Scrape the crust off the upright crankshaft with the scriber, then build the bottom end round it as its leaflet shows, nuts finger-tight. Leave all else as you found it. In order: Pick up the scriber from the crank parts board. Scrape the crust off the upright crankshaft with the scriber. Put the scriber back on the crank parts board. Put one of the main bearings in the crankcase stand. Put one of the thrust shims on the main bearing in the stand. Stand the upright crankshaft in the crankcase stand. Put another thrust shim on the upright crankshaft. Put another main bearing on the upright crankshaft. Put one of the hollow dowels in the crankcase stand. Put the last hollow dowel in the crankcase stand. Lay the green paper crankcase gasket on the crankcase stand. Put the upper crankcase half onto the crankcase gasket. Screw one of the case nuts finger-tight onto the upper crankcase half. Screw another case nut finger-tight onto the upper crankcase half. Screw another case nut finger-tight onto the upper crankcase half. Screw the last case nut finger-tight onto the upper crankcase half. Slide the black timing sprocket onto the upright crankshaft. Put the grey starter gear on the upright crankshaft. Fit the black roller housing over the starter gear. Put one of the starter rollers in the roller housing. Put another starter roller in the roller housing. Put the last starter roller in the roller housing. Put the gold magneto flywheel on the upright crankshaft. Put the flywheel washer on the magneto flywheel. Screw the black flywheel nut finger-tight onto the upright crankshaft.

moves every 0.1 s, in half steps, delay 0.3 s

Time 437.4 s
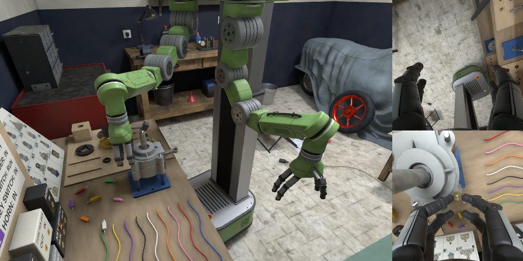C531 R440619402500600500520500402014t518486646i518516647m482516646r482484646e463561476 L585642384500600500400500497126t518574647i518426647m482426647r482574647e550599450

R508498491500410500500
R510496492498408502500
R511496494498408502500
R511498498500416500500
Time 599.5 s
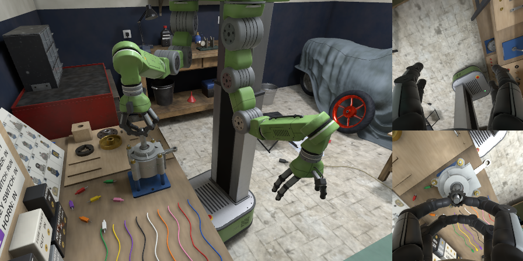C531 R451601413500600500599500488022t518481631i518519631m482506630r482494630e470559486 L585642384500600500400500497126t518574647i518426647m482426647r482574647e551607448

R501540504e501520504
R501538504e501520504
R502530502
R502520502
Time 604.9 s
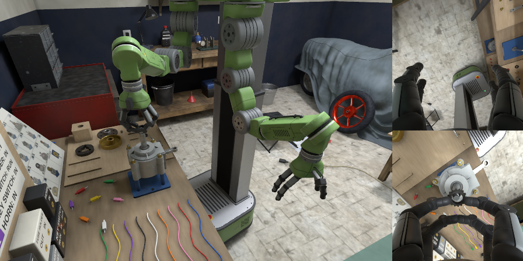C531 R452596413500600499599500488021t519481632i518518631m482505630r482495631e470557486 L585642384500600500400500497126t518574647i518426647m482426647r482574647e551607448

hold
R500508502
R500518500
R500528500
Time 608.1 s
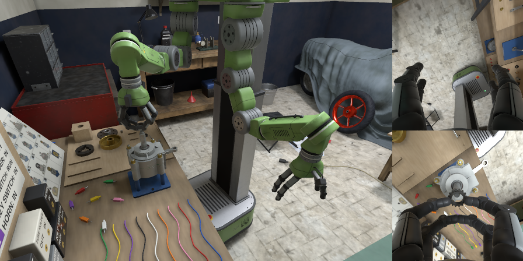C531 R451594413500600499599500488021t518482632i518519632m482505630r482495631e470555485 L585642384500600500400500497126t518574647i518426647m482426647r482574647e551607447

R501528504
R501534504
R501538504
R499540504
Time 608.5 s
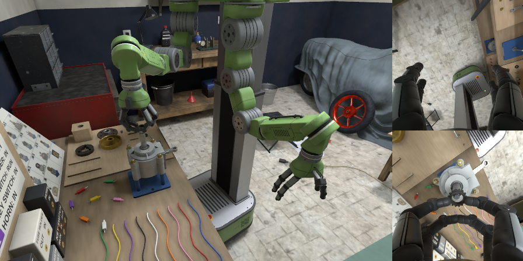C531 R451597413500600500599500488021t518482632i518519632m482505630r482495631e470556485 L585642384500600500400500497126t518574647i518426647m482426647r482574647e551607447

R501542504
R501542504
R504540503
R502536502
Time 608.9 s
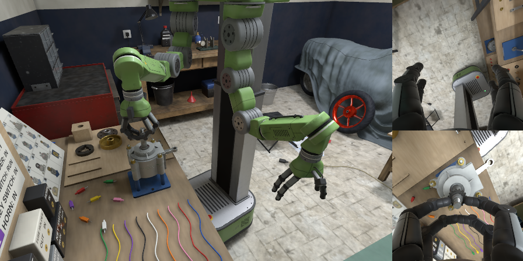C531 R451606413500600500599500488021t518482632i518519632m482505630r482495631e470562486 L585642384500600500400500497126t518574647i518426647m482426647r482574647e551607447

R501528504
R501520504
R504510503
hold
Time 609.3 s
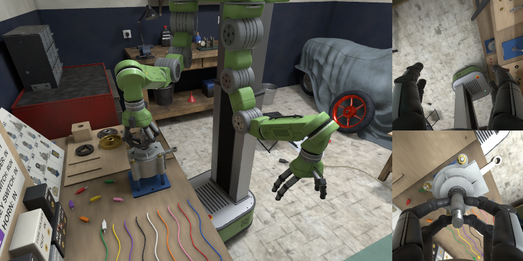C531 R451614413500600500599500488021t518482632i518519632m482505630r482495631e470567487 L585642384500600500400500497126t518574647i518426647m482426647r482574647e551607447

hold
Rt500507497i500489495m500492496r500509495
Rt500500499i500499500m500499500r500501500
Rt500499500i500501500m500501500r500499500
Rt500498500i500502500m500501499r500499499
Rt500498500i500504500m500501499r500499499
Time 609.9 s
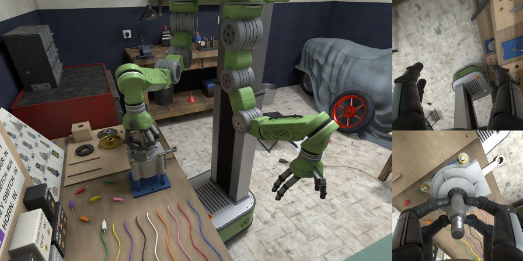C531 R451616413500600500599500488021t518482632i518519632m482505631r482495631e470569487 L585642384500600500400500497126t518574647i518426647m482426647r482574647e551607447

Rt500497500i500504500m500502499r500498499
Rt500492501i500508500m500512500r500488500
Rt500489499i500511499m500519500r500481500
R499498504t500490499i500511501m500519500r500481500
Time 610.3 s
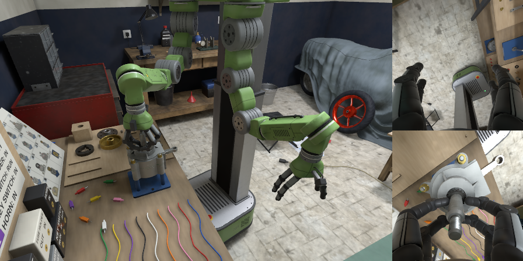C531 R452616413500600500599500488026t518479632i518521632m482507631r482492631e470569487 L585642384500600500400500497126t518574647i518426647m482426647r482574647e551607447

Rt500497499i500505500
R499488504t500502500i500500499m500506500
R500472502i500497498
R500450502
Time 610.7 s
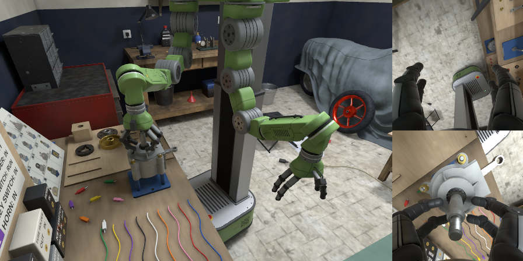C531 R452616413500600500599500488049t518468631i518532632m482526630r482474631e470569487 L585642384500600500400500497126t518574647i518426647m482426647r482574647e551607447

R502430502
R501426504i500499500
R501432504
R501452504
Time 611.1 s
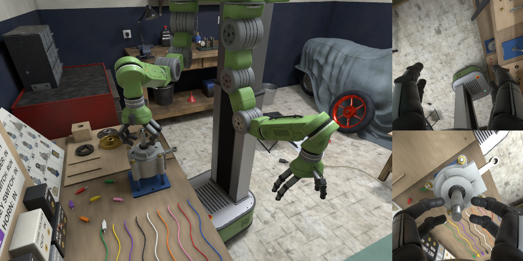C531 R451609413500600499599500488044t518470631i518530631m482529630r482471631e470566487 L585642384500600500400500497126t518574647i518426647m482426647r482574647e551607447

R502476502
hold
hold
hold
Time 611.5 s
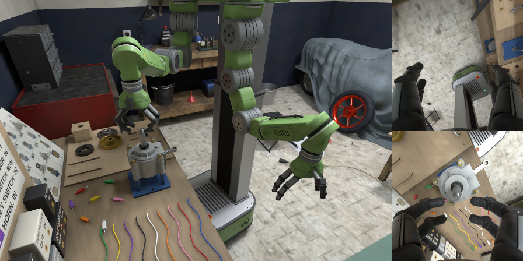C531 R452597413500600499599500488043t518471631i518530631m482529630r482470631e470558486 L585642384500600500400500497126t518574647i518426647m482426647r482574647e551607447

R490486523t500501500i500499500m500499500r500501500e497482516
R476478544t500505498i500494498m500494498r500506498e494476533 Le500500500
R457486567t500503500i500498500m500498500r500502500
R442506583t500503499i500496499m500496499r500505499
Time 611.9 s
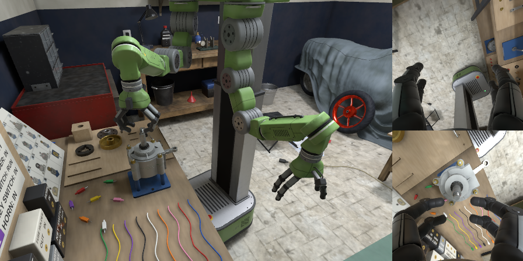C531 R451597414500600500599500488043t518471631i518530631m482529630r482470631e470557485 L585642384500600500400500497126t518574647i518426647m482426647r482574647e551607447

R433520589t500506498i500490497m500490497r500510497
R429530589t500499500i500498500m500499500r500502500
R431536587t500498501i500503502m500503502r500497502e483520558 Le500502498
R432538585r500494502e486518556
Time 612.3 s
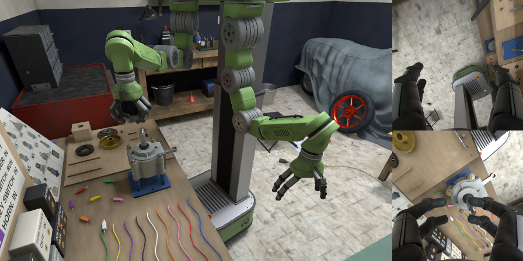C531 R442595427500600499599500488035t518475630i518525630m482525629r482475630e468556495 L585642384500600500400500497126t518574647i518426647m482426647r482574647e551607448

R431542587502496500500i500503501
R431544587502488500500
R432548585502476500500
R432548583502464502500
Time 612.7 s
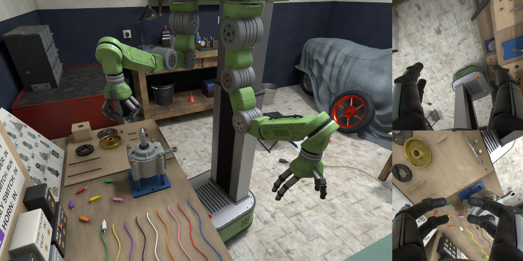C531 R427603445501600499599499488035t518474630i518525631m482525631r482475631e464561509 L585642384500600500400500497126t518574647i518426647m482426647r482574647e551607447

R434552581502456502500e489532539
R434552581500450502500
R437554580500446500500
R437554580500442502500
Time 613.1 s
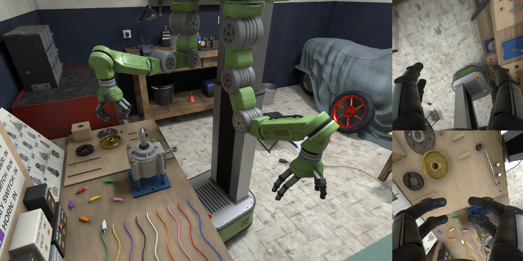C531 R413613462500600499600500509036t518474630i518526631m482526631r482474631e462567519 L585642384500600500400500497126t518574647i518426647m482426647r482574647e551607447

R439558580500440502500
R439560580500440502500
R441562579502442502500
R444564575502444502500
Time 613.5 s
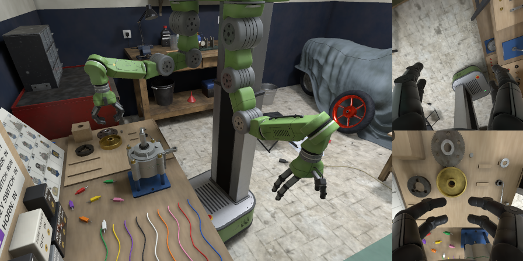C531 R399625478501600499588500547036t518474630i518526631m482526631r482474631e459572526 L585642384500600500400500497126t518574647i518426647m482426647r482574647e552607447

R451566570500450502500
R458564561500458502500
R473558546500470502500
R487544528500482502500
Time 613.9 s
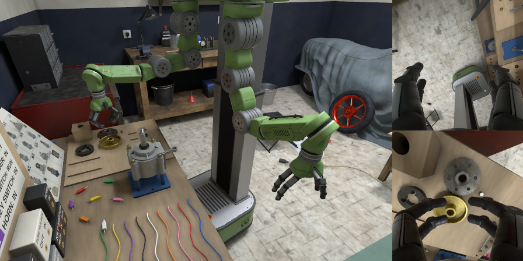C531 R387638494501600500562499578036t518474630i518526631m482526631r482474631e454575531 L585642384500600500400500497126t518574647i518426647m482426647r482574647e552607447

R496526513500492502500
hold
hold
hold
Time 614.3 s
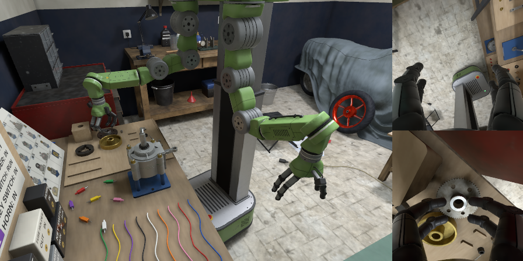C531 R382649502501600500546500589036t518474630i518526631m482526631r482474631e451579534 L585642384500600500400500497126t518574647i518426647m482426647r482574647e552607447

R502514502
R503528505
R503532505
R502522502
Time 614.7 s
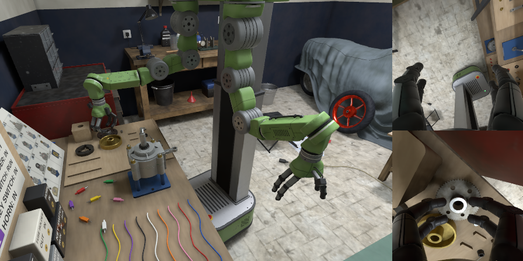C531 R382650502500600500545500589036t518474630i518526631m482526631r482474631e451579534 L585642384500600500400500497126t518574647i518426647m482426647r482574647e552607447

R500512502
hold
R502500502
hold
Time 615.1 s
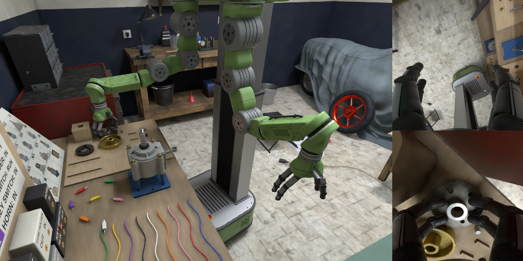C531 R382656503500600500546500589036t518474630i518526631m482526631r482474631e451582534 L585642384500600500400500497126t518574647i518426647m482426647r482574647e552607447

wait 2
Rt500507500i500495500m500495500r500505500
hold
Ri500495500m500495500r500505500
Ri500495500m500495500r500505500
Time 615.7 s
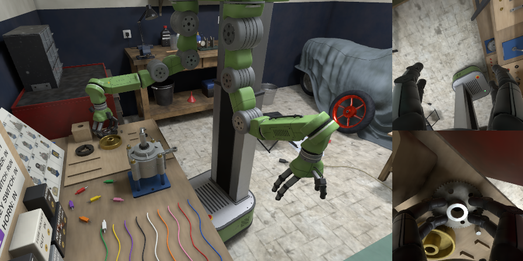C531 R382656503500600500546500589036t518474630i518526631m482526631r482474631e451582534 L585642384500600500400500497126t518574647i518426647m482426647r482574647e552607447

Rt500496500i500495500m500495500r500505500
Ri500495500m500495500r500505500
Ri500498500m500499500r500501500
Rt500507497i500491495m500491495r500509495
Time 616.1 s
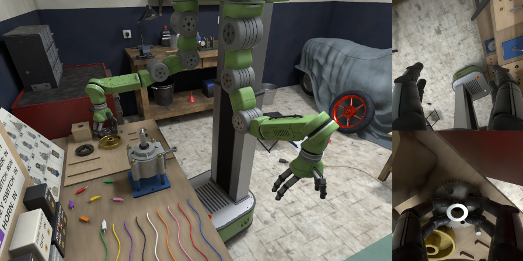C531 R382656503500600500546500589024t518481631i518520631m482520631r482480631e451582534 L585642384500600500400500497126t518574647i518426647m482426647r482574647e552607447

R500500502500498500500t500515494i500482489m500482489r500519489
Rt500518491i500475483m500476484r500526483
hold
Rr500524484
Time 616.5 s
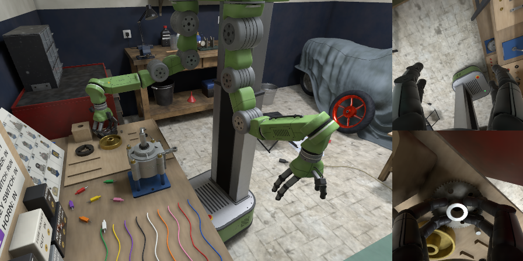C531 R382656503500600500546500589023t518479630i518517631m482516630r482482631e452582534 L585642384500600500400500497126t518574647i518426647m482426647r482574647e552607447

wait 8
R500494502
R500486502
R500472502
R502458500
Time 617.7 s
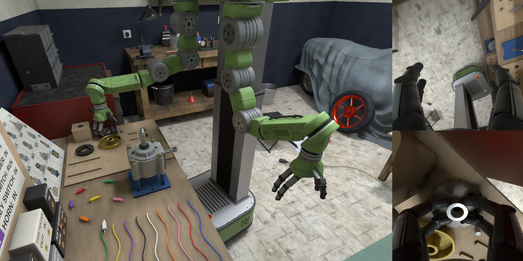C531 R382656503500600500545500589022t518480630i518518631m482516630r482482631e452582534 L585642384500600500400500497126t518574647i518426647m482426647r482574647e552607447

R502460500
R502476500
R502492502
hold
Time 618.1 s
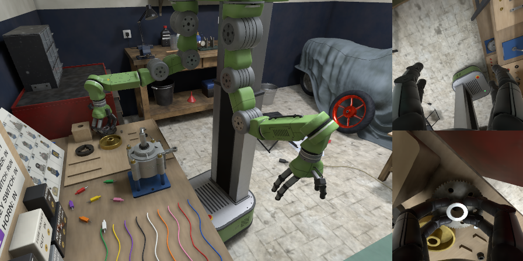C531 R382650503500600500545500589022t518480630i518518631m482516630r482482631e452580534 L585642384500600500400500497126t518574647i518426647m482426647r482574647e552607447

hold
hold
R512476490
R525456474
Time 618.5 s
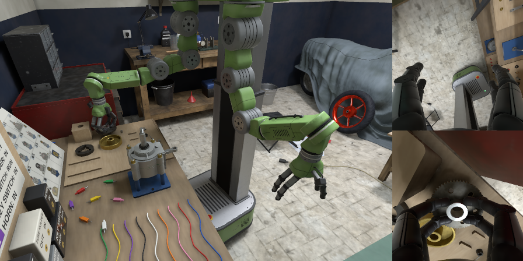C531 R382649503500600500545500589022t518480630i518518631m482516630r482482631e452579534 L585642384500600500400500497126t518574647i518426647m482426647r482574647e552607447

R539438456e520476489 Le500502500
R549434444e523472486 Le500502500
R555430435e522480482
R560432430e520490479
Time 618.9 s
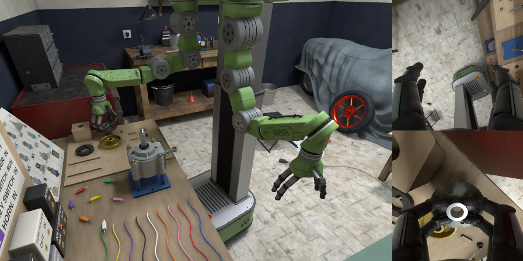C531 R385644499500600500545500589022t518480630i518518631m482516630r482483631e454578534 L585642384500600500400500497126t518574647i518426647m482426647r482574647e552607447

R560434426e515496474
R560436426
R560436426
R563436424e508484465
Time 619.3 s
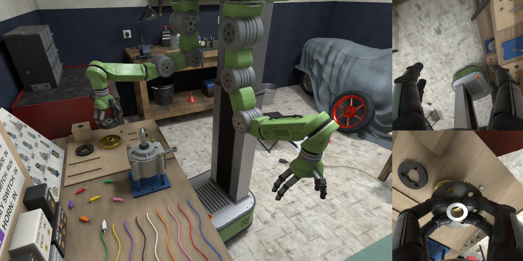C531 R396630485499600500545500589022t518480630i518518631m482516630r482483631e459575531 L585642384500600500400500497126t518574647i518426647m482426647r482574647e552607447

R565438422
R563440424
R563440424t500517489i500475482m500477485
R565442424
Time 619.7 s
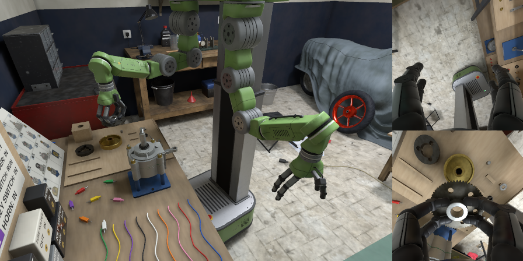C531 R409618469500600500545500589022t518480630i518518631m482516630r482483630e461572525 L585642384500600500400500497126t518574647i518426647m482426647r482574647e552607447

R565446422
R565446422
R567448423
R567450423
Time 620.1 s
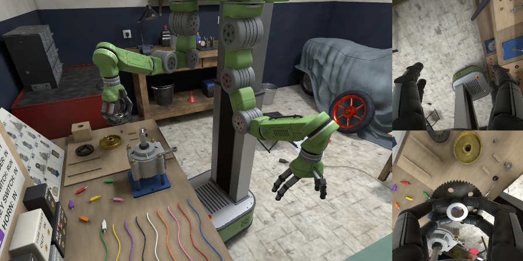C531 R422607453500600500545500589023t517480630i518518631m482516630r482483630e463566516 L585642384500600500400500497126t518574647i518426647m482426647r482574647e551607447

R567454423
R569458423
R569468425
R563482434
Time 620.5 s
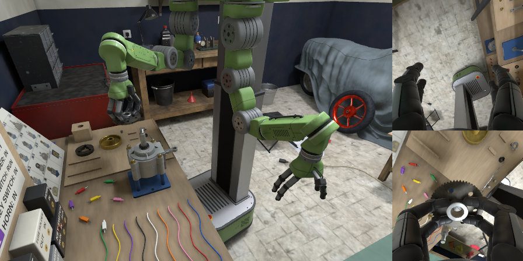C531 R436597436500600501545499589023t517479630i518518631m482516630r482483630e466559504 L585642384500600500400500497126t518574647i518426647m482426647r482574647e551607447

R547502456r500523485e516498466
R529518477e511510484
R511516494
R504506503
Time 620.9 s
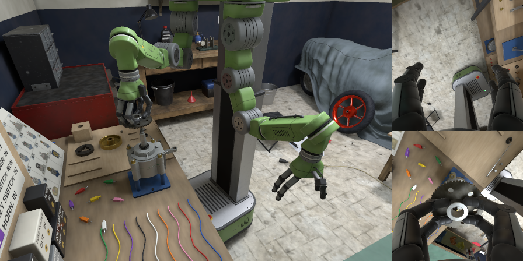C531 R450592420500600501545499589023t517479630i518518631m482516630r482483630e469553492 L585642384500600500400500497126t518574647i518426647m482426647r482574647e551607447

R499498504
hold
R500498502
R500506502502500502500
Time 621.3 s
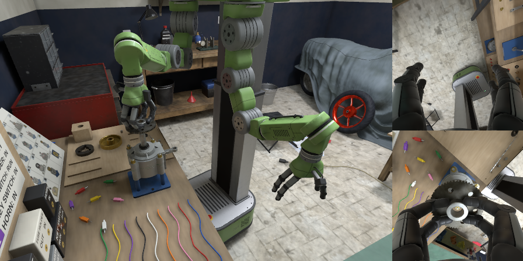C531 R452595418500600500545500589023t517479630i518518631m482516630r482483630e471554490 L585642384500600500400500497126t518574647i518426647m482426647r482574647e551607448

R499516504
R499528504
R499538504
R499542504
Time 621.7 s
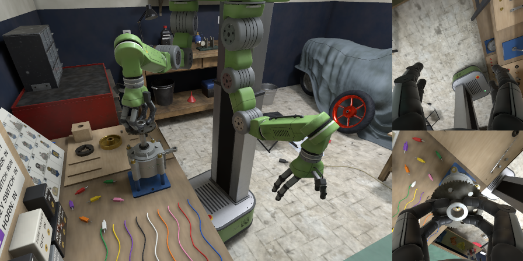C531 R452597418499600501545500589023t517479630i518518631m482516630r482483630e471555490 L585642384500600500400500497126t518574647i518426647m482426647r482574647e551607447

R502542502
R501540504
R500536502
R499530504i499474482m499478485r499523486
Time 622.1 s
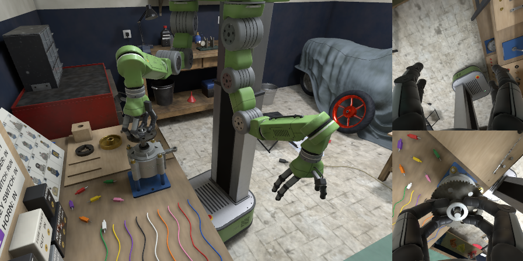C531 R452605418499600501545499589023t517479630i518518631m482516630r482483630e471560490 L585642384500600500400500497126t518574647i518426647m482426647r482574647e551607447

R499522504
hold
R501500504
hold
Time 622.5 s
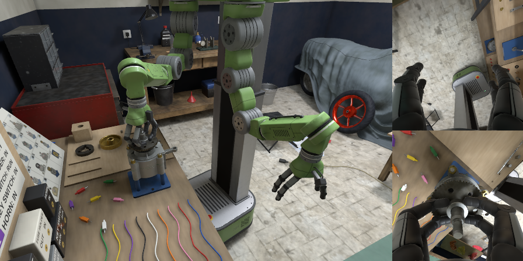C531 R452613418499600501545499589023t517479630i518518631m482516630r482483630e471566491 L585642384500600500400500497126t518574647i518426647m482426647r482574647e551607447

hold
hold
R500498502t501510495i499485492m499488494r499512494
Rt500501500i500499500m500499500r500501500
